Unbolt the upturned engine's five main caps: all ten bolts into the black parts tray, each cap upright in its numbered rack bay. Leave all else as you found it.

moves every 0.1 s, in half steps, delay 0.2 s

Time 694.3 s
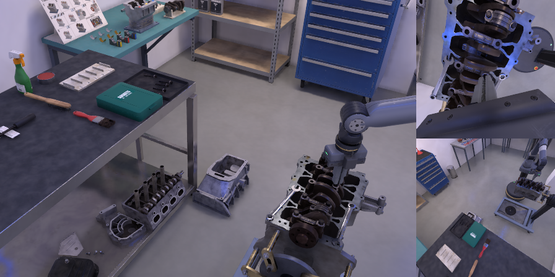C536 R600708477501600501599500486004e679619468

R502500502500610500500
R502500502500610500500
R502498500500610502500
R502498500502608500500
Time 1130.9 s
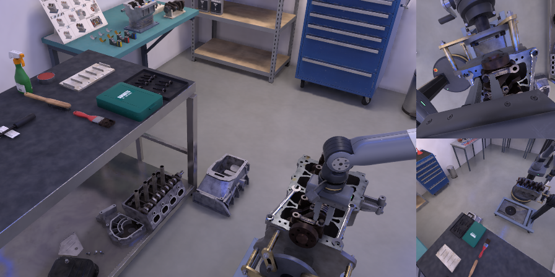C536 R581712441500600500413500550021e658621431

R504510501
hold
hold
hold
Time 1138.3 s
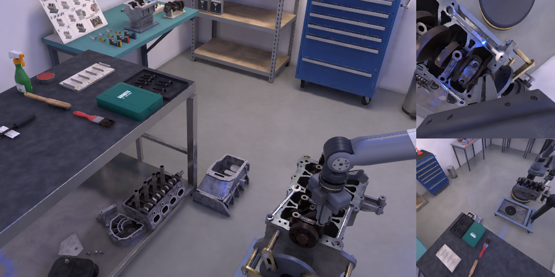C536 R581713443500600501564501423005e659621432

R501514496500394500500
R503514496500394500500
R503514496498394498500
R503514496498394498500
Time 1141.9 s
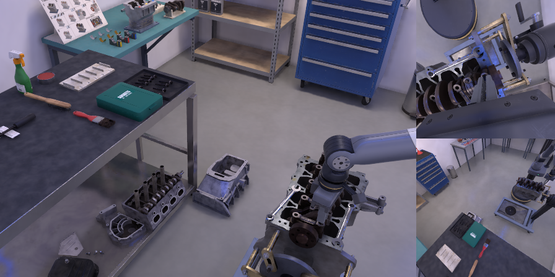C536 R581711442500600500426500433006e659621432

R502498500500608502500
R504498501500608500500
R502500500500610500500
R502500500500610500500
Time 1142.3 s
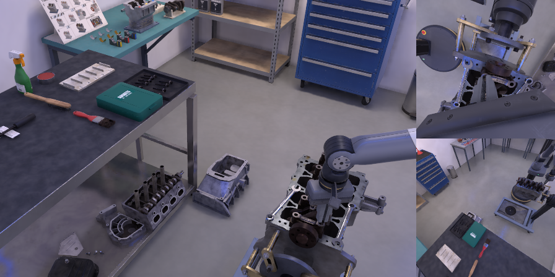C536 R581711442500600500400500508006e659621432

R502498500500610500500
R502498500500608502500
R502498500500608502500
R502498500500602500500
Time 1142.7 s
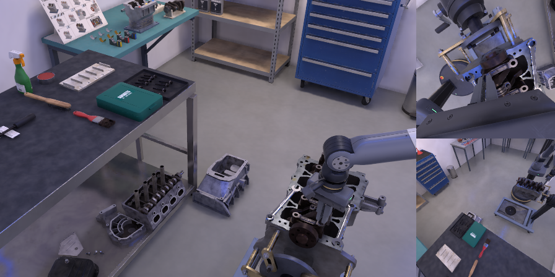C536 R581711442500600500447500585006e659621432

R502502502500566500500
R502508500
R504512501
R504514503
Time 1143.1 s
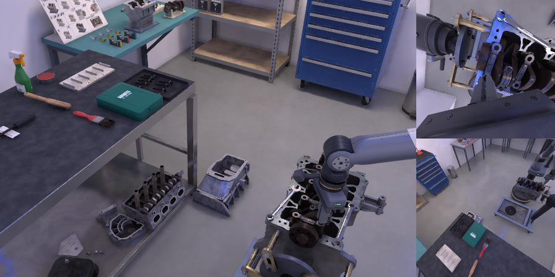C536 R581712442500600500493500600006e659621432

R504512503
hold
hold
R504514503500484498500
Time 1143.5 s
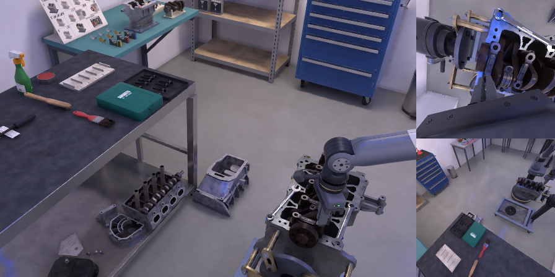C536 R581712442499600500493500600006e659621432

R504514503500464498500
R504514503500434498500
R504514503500406500500
R502514502500390500500
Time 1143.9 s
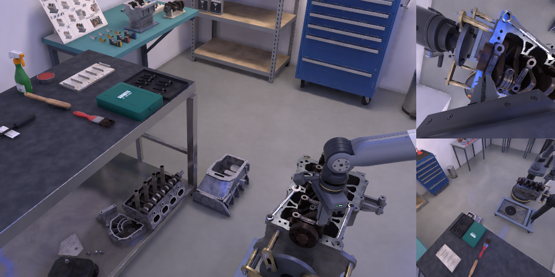C536 R581712442500600500459500591006e659621432

R502514502500386498500
R500514502500388498500
R499512504500388500500
R497512504498390500500
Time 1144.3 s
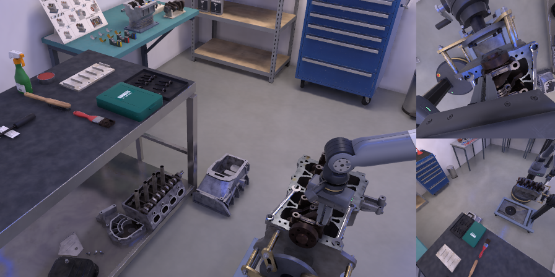C536 R582712442500600500409500541005e659621432

R497514504500390500500
R498514502500388500500
R496514501500388500500
R496514499500390500500
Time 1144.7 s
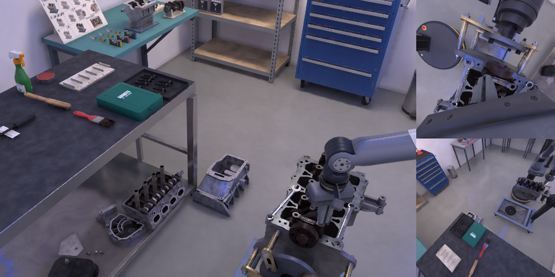C536 R582712442500600500412500452005e659621432

R496514499500388500500
R496514499500388500500
R496514497500388500500
R496514497498388500500
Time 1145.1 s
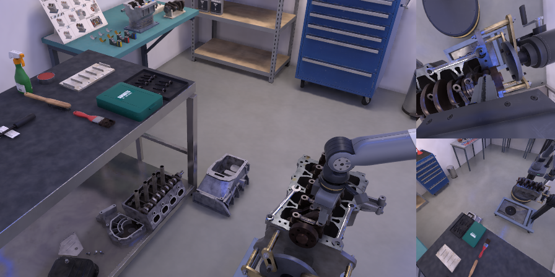C536 R582712442500600500465501406005e659621432

R497514496498388500500
R497514496500390502500
R497516496500388502500
R499514494498386500500
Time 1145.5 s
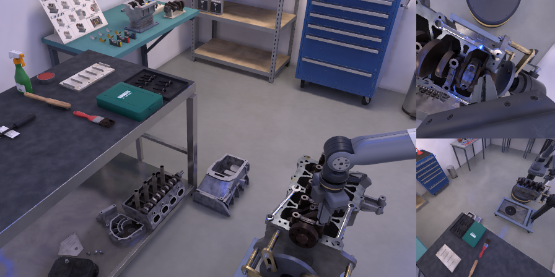C536 R582712443500600501544500410005e659621432

R499514494498386498500
R499514492500388500500
R501514492500390500500
R501514492498390500500
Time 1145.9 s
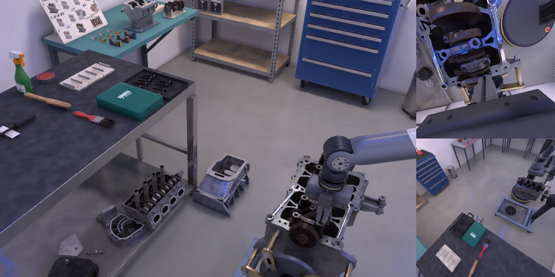C536 R581712443500600501596500472005e659621432

R503514494498388498500
R503514494498388500500
R504514497498388500500
R504514497498390500500
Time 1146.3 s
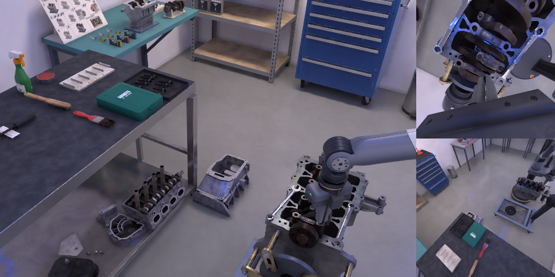C536 R581712442500600501586500551006e659621432

R504514497500394498500
R504514499500432498500
hold
R504514501498494500500
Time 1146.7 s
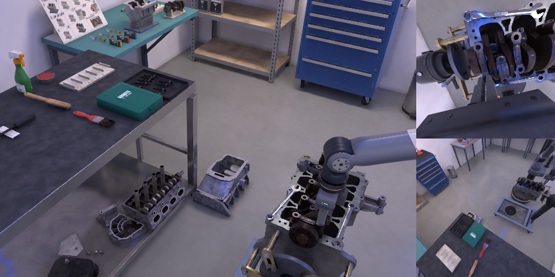C536 R581712442500600501534499594006e659621432

hold
hold
R504502501
R504492501500502498500
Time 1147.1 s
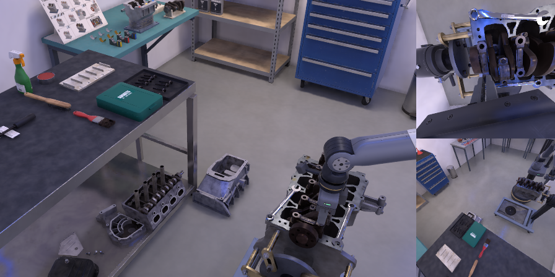C536 R581712442499600500532500595006e659621432

R504490501500516500500
R502492500500534502500
R502498500500566500500
R502500500500594500500
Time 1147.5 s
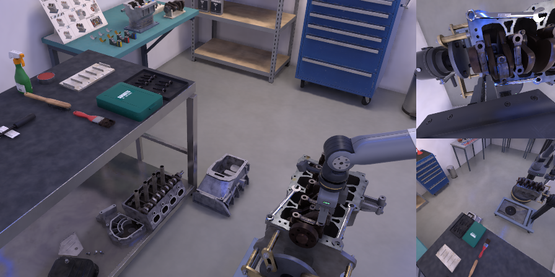C536 R581711442500600500544500590006e659620432

R502498500500606500500
R504496501500610500500
R504498501500610500500
R504500501500610500500
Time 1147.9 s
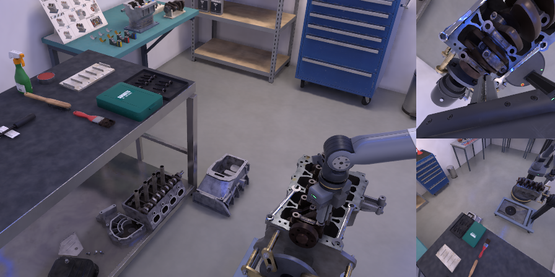C536 R581711442500600500594500535006e659621432

R502500500500610500500
R502498500500610500500
R502498500500610502500
R502498502500610502500
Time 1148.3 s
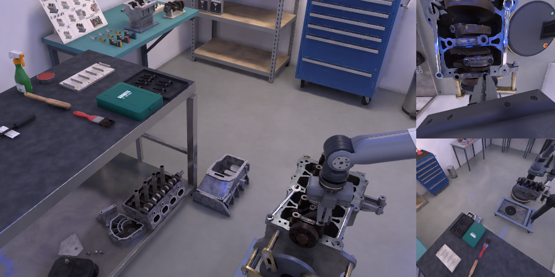C536 R581711442500600500585500447006e659621432

R502498502500610500500
R502498500500608500500
R502500500500610500500
R502500500500610500500
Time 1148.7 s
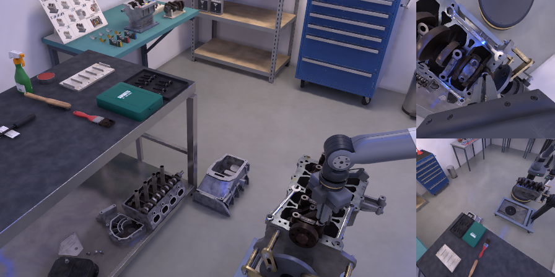C536 R581711442500600500519500402006e659620432

R502498500500608500500
R504498501500608500500
R504498501500610502500
R502500502500610502500
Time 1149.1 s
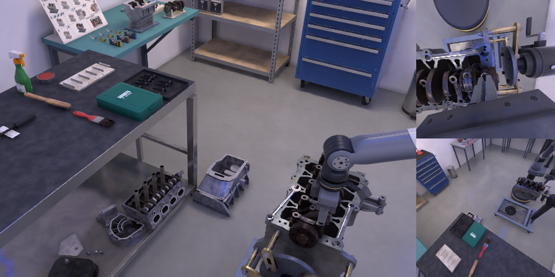C536 R581711442500600500450501414006e659621432

R502498502500608500500
R502498500500608500500
R502498500500610500500
R502498500500612502500
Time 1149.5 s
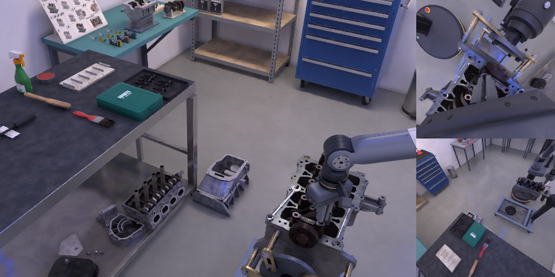C536 R581711442500600500403500477006e659621432

R502500500500610502500
R502498500500608500500
R502498500500610500500
R502500500500608500500
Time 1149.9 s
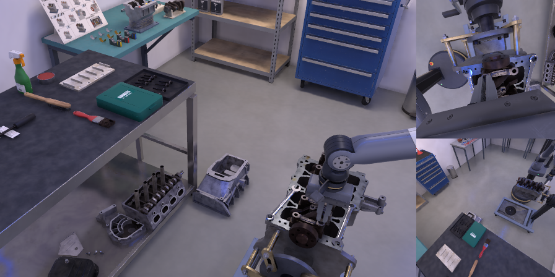C536 R581711442500600500418500557006e659621432

R504500501500610500500
R502500500500604500500
R502502502500564502500
R502508502500524502500
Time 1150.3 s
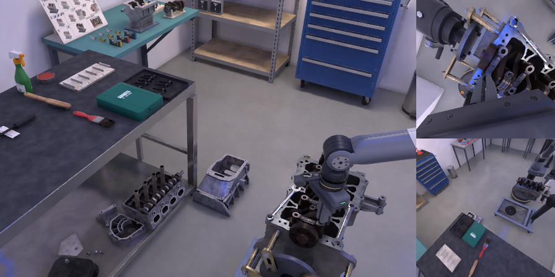C536 R581711442500600500483500598006e659621432

R504514501500504500500
R502514500
R502514498
hold
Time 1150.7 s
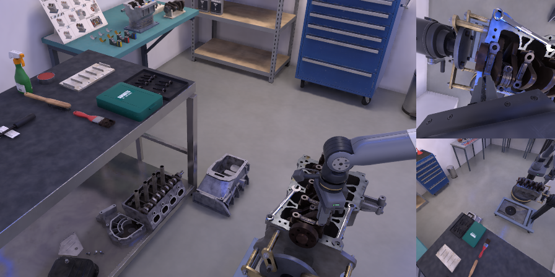C536 R581712442500600500493500600006e659621432

hold
R502514500500484500500
R504514501500464500500
R504514501500432498500
R504514501500404498500
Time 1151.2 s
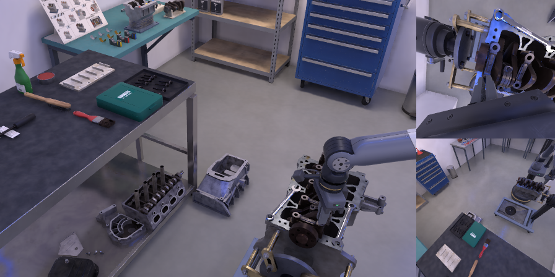C536 R581712442499600500481500598006e659621432

R504514503500392498500
R504514503500388500500
R504514503500388500500
R502514502500388498500
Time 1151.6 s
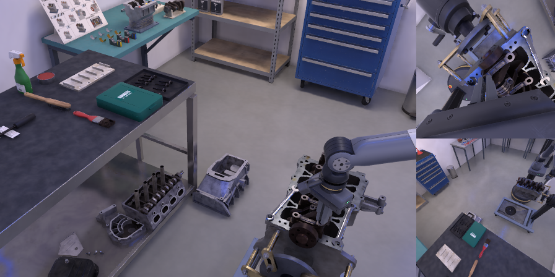C536 R581712442499600500419499559006e659621432

R502514502500388498500
R500514502500386500500
R500514502500388500500
R498514502500388500500
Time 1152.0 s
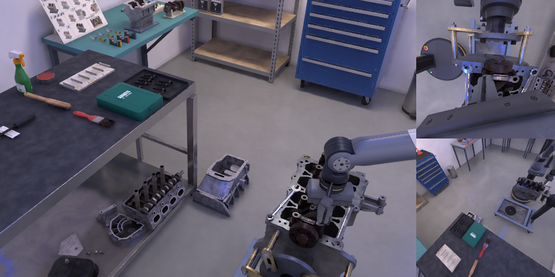C536 R582712442500600500402500482006e659621432

R498514502500388500500
R498514502500388500500
R496514501500386500500
R496514499500388500500
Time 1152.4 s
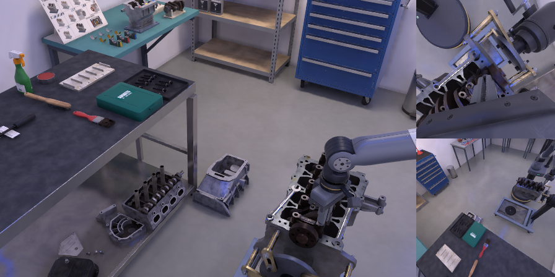C536 R582712442500600500438500422006e659621432

R496514499500388500500
R496514499500386500500
R496514497500388500500
R496514497498390500500
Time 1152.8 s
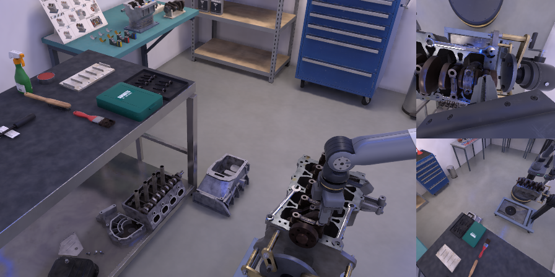C536 R582712442501600500526500403006e659621432

R497514496498388500500
R497514496498388502500
R499514496500388502500
R499514496500388500500
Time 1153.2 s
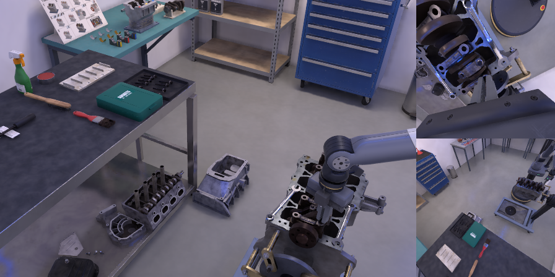C536 R582712443501600500583500444006e659621432

R499514494500386500500
R501514494498388500500
R501514494498390500500
R503514494498390498500
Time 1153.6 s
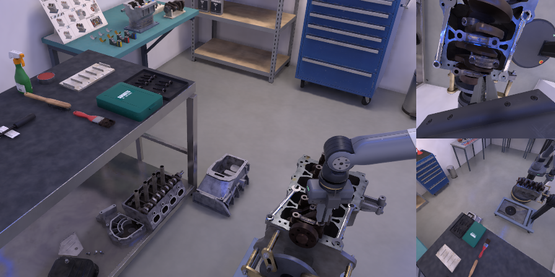C536 R581712443500600501597500523006e659621432

R503514494500386498500
R503514496498396500500
R503514496498432500500
hold
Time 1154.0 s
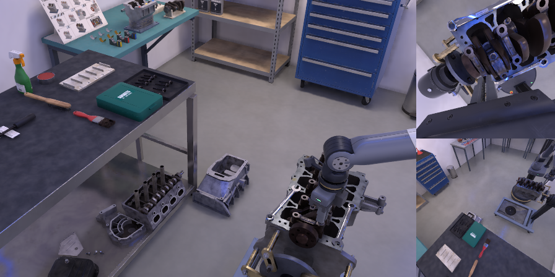C536 R581712442500600501551499586006e659621432

hold
hold
R504502497
R504490497
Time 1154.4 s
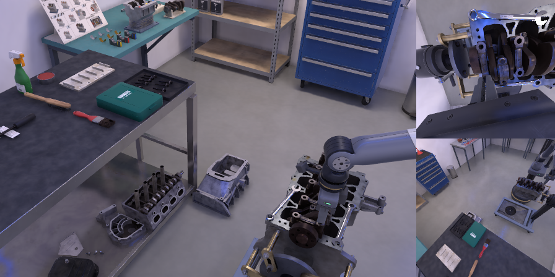C536 R581712442499600500533500594006e659621432

R502488498500514500500
R502492500500534500500
R502498500500566500500
R502498502500594500500
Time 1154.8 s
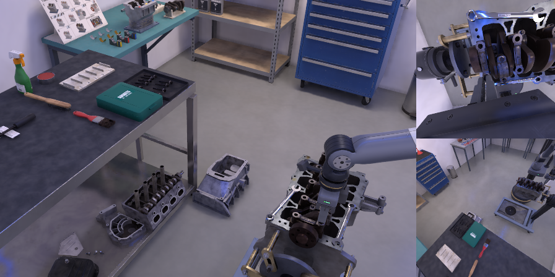C536 R581710442500600500544500590006e659620431

R502498502500606500500
R502500500500608500500
R502500500500610500500
R502498500500610500500
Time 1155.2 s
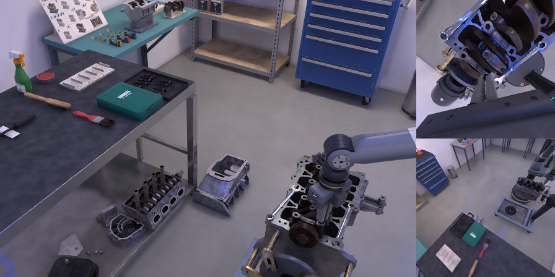C536 R581710442500600500597500526006e659620432

R504498503500610500500
R504498501500610500500
R504500501500610500500
R502500500500610500500
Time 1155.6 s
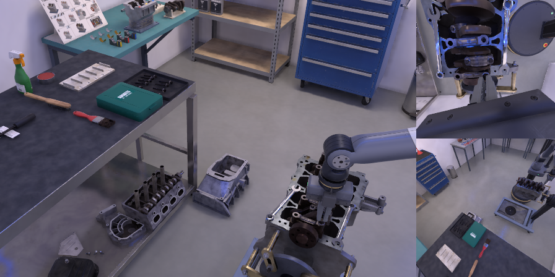C536 R581710442500600500590500456006e659620432

R502498502500608502500
R502498502500608502500
R502498500500610500500
R502500500500610500500
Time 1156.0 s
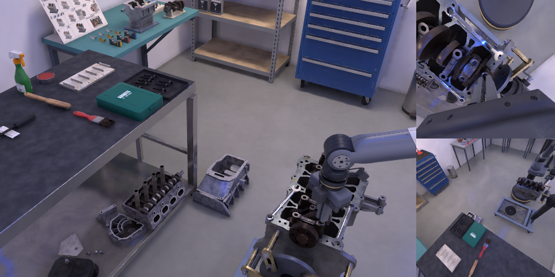C536 R581710442500600500529500404006e660620432

R502500500500610500500
R502498500500608500500
R502498500500608500500
R504498501500610500500
